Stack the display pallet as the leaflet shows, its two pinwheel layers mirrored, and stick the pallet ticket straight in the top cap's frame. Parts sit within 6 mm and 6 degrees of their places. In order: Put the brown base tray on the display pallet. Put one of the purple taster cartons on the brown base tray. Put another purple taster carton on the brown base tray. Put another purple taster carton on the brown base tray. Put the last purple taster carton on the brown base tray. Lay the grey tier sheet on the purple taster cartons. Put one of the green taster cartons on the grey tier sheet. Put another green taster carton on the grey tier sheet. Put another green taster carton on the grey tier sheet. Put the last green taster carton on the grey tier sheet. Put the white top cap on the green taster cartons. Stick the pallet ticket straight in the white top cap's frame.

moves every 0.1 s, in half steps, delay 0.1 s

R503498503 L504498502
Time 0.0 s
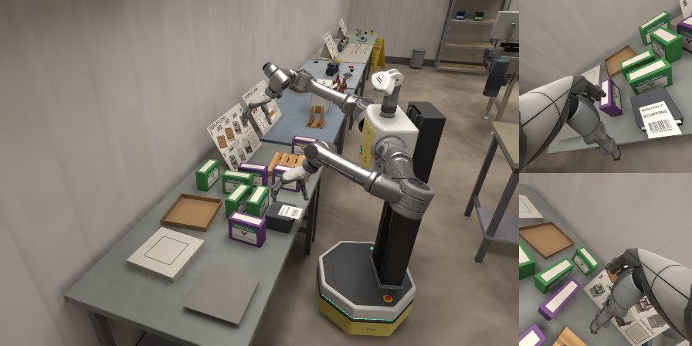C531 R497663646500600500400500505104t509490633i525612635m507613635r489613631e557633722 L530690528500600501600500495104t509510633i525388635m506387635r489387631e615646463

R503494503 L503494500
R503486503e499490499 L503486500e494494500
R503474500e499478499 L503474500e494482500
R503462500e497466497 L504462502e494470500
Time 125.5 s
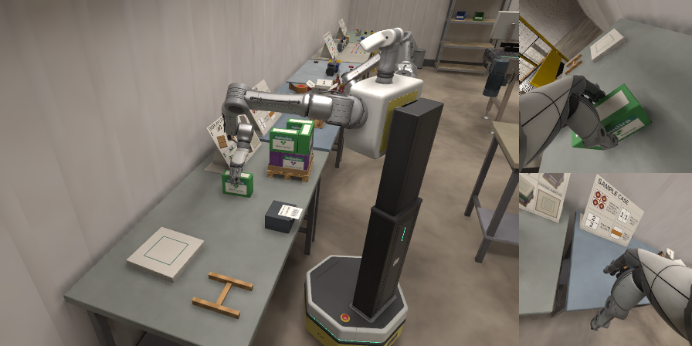C531 R610696742500600500434500575096t509494634i524603637m507608635r489608632e691585724 L471722614500600501527499596069t512492634i525407636m507406636r489406632e480610580

L502498496t501497500i500503500m500504500r500503500
L502496496t501494500i500507500m500507500r500507500
Lt502491500i500510500m500510500r500510500
L501496499t502489500i500511500m500511499r500511500
Lt502489500i500503500m500511499r500511500
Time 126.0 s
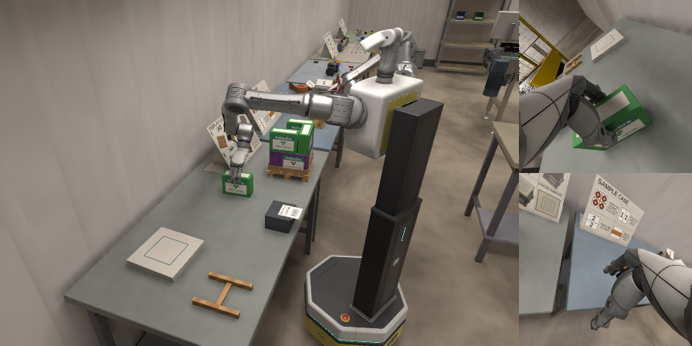C531 R610696742500600500434500575096t509494634i524603637m507608635r489608632e691585724 L471721613500600501527500596054t513485634i525415636m507415636r489415632e480610580

Lt500495499i499503499m500502499r500501499
L503500500t501479496i498511498m500505498r500503499
L503496500t503465491i498519496m500509497r500506499
L503480500t503462490i498521496m499511497r500506499
L501456499t503461489i498523495m499514497
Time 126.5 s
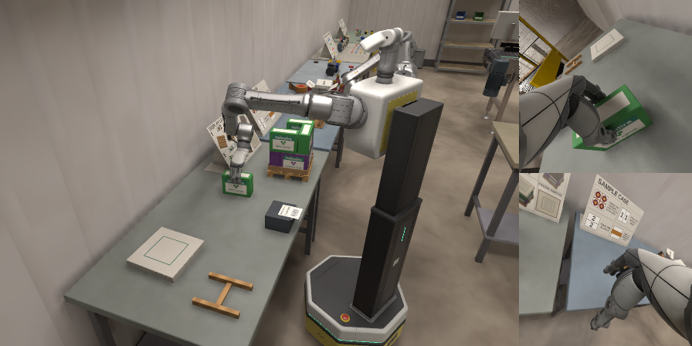C531 R610697742500600500434500575096t509494634i524603637m507608635r489608632e691585724 L471721614500600501527499596051t513483634i525416635m507415635r489416632e480609579

L501418499t503461489r500506499
L503382497t503461489i499523495e504428475
L506364497t503461489e508420471
L506358497t503460488e511422468
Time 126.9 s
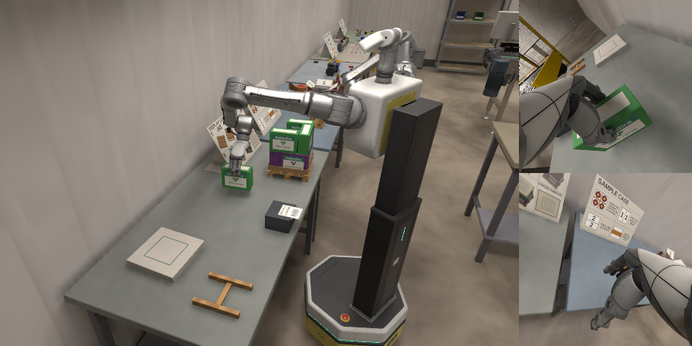C531 R610696742500600500434500575096t509494634i524603637m507608635r489608632e691585724 L471704614499600501527499596051t513484634i525417635m506416636r489416632e480596573

L506356503t503460488e514428468
L510354510499504499500t503460488e518432475
L516360520499512499500t503460488e519436488
L527368532500520500500t503461488e523440501
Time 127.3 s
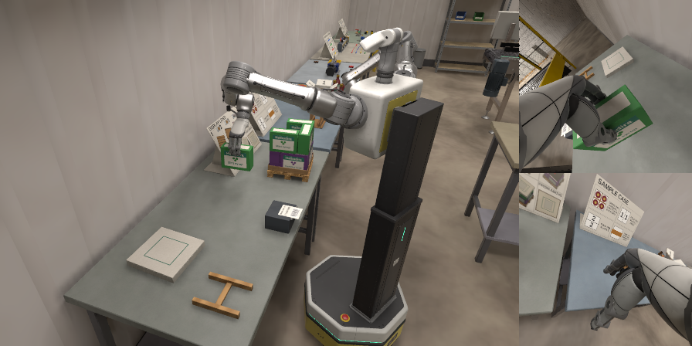C531 R610696742500600500434500575096t509494634i524603637m507608635r489608632e691585724 L473673615500600501531499595051t513484634i525417635m506416636r489416632e484581566

L542380548500530500500t503461488e525444521
L559396563499540501500t503461488e526452539
L571416579499550501500t503461489e527456560
L579440590500558500500t503461489e528462573
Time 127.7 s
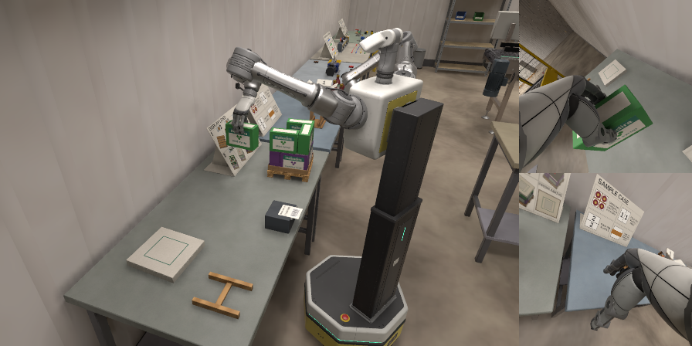C531 R610696742500600500434500575096t509494634i524603637m507608635r489608632e691585724 L481654626499600501551500586051t513483634i525417635m506416636r489416632e489570571

L583460597499562499500t503461489e532472583
L583470600500562500500t503461488e534478586
L582478601501564499500t502461488e537482583
L579476604501564499500t502461489e539484579
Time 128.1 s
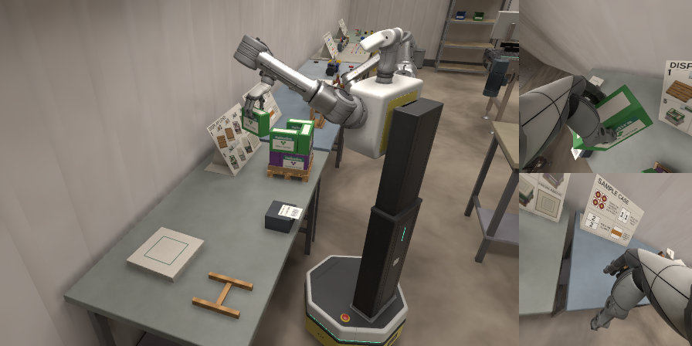C531 R610697742500600500434500575096t509494634i524603637m507608635r489608632e691585724 L498648646499600500583501556051t513484634i525417635m506416636r489416632e495565588

L579474604501564499500t502461489e540488575
L580470606501564499500t502461489e542488571
L582470604503564500500t502461488i498522495e542492565
L578476600503562500500t502460489e538498561
